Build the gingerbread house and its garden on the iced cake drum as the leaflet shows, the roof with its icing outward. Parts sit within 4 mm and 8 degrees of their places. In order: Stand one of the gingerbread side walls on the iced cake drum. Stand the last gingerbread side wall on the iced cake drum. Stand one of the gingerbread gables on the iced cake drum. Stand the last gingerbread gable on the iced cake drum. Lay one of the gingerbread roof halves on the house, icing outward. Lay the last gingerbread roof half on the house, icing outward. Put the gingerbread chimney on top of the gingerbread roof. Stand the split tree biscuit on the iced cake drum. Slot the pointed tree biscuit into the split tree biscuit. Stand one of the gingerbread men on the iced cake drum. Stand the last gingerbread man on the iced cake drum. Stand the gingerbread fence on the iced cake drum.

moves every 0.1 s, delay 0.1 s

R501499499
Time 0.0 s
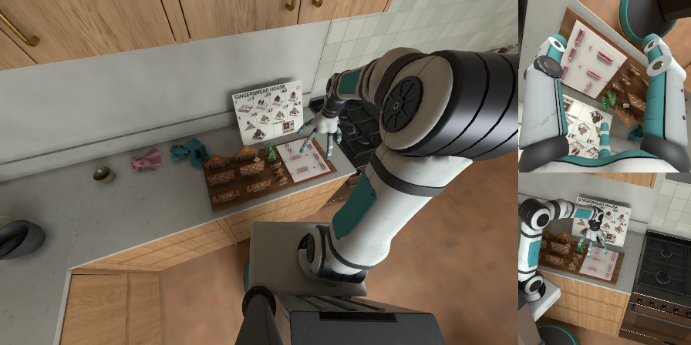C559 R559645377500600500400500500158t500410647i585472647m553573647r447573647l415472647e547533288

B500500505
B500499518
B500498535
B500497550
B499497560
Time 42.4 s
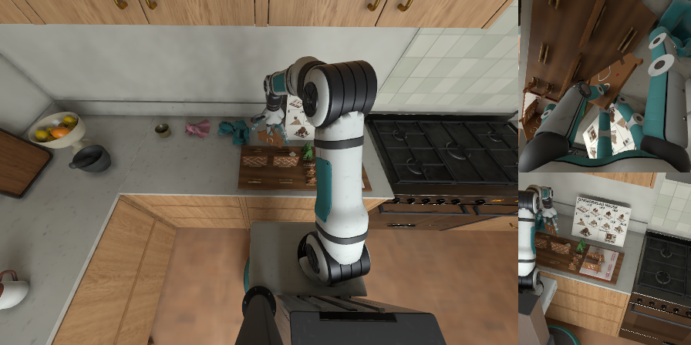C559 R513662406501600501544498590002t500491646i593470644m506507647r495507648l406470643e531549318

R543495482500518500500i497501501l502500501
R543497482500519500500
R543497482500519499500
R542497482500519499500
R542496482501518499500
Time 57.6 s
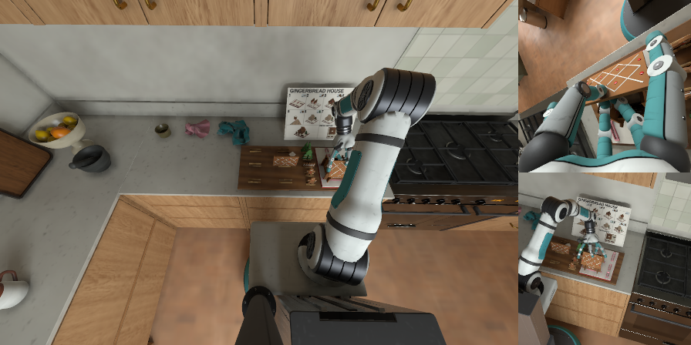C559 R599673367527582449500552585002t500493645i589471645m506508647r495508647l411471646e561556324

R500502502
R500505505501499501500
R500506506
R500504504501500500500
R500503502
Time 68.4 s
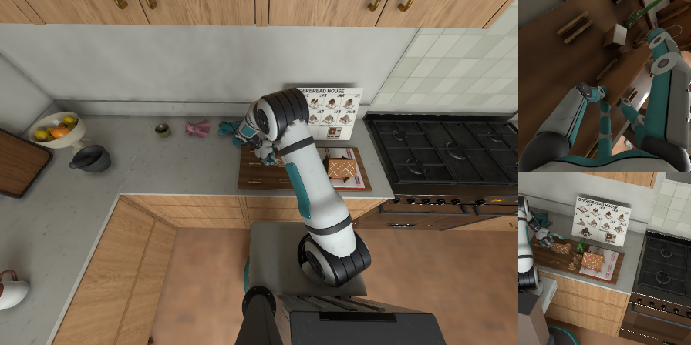C559 R517696388562579499499500400006t500496644i591470643m507512644r493512644l471491647e510570329

hold
R501498499
R501491499
R502484498
R507482497500503501500
R513483495500507502500
R518486495499512503500
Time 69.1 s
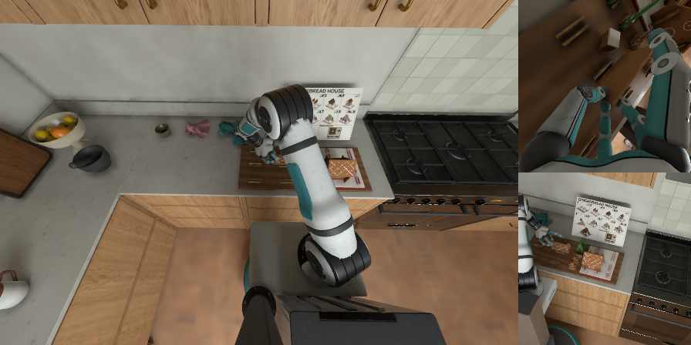C559 R519691388561579498497500400006t500495645i591470643m507512644r493512644l471491647e512566327

R520489494498516504500
R521492493499518504500
R521494492499518504500
R521495492499518505500
R520495493499518505500
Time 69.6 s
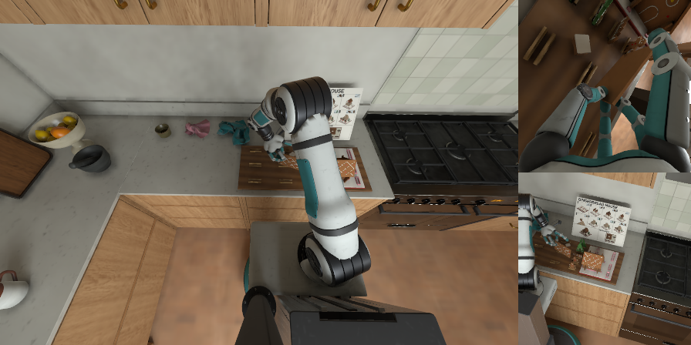C559 R528686384552583481469497405006t500496645i591470643m507512644r493512644l471491647e520563328

R520494493499518505500
R519494493499518504500
R517494492498518504500
R516495492498518505500
R516495494499518505500
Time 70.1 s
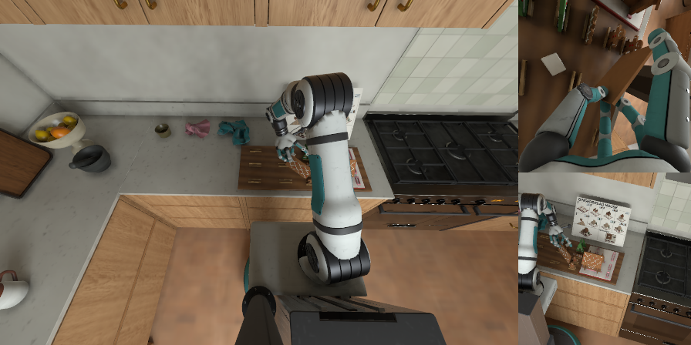C559 R537684381535586464440491420006t500496645i591470643m507512644r493512644l471491647e530561329

R517494494499518505500
R516493494499518505500
R515494495499518505500
R514495496499518505500
R514495497499518505500
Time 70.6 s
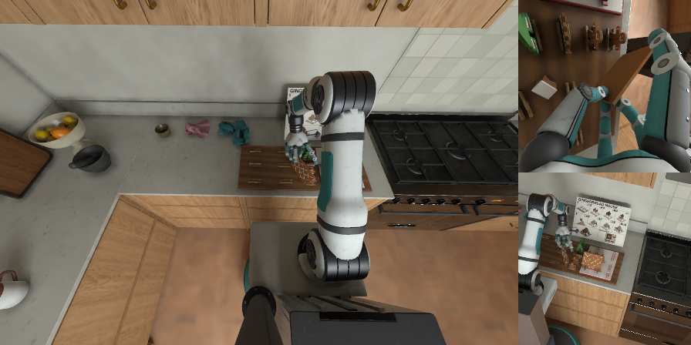C559 R545681378513588454418483445006t500496645i591470643m507512644r493512644l471491647e540559329

R514494498500518505500
R514494498500518505500
R514494499500518506500
R514495500500517506500
R515495500499517506500
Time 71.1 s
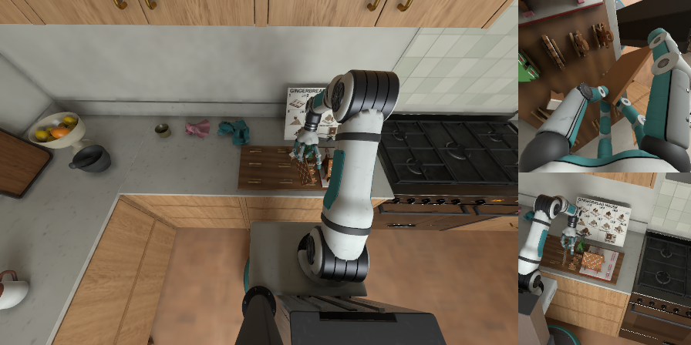C559 R551679377488588453407474475006t500496645i591470643m507512644r493512644l471491647e550559328

R515494501499518505500
R515494501500518505500
R516495501500518506500
R517495502500518506500
R517495503501518506500
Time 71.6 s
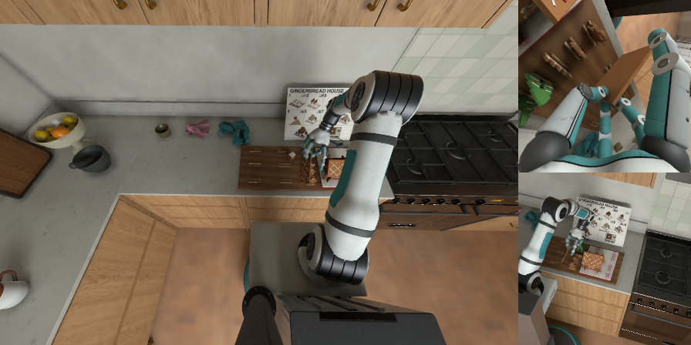C559 R558676378465585461407464507006t500496644i591470643m507512644r493512644l471491647e560559326

R517495504501517506500
R518495504501517506500
R518495505501518507500
R519495505501518507500
R521495505501517506500
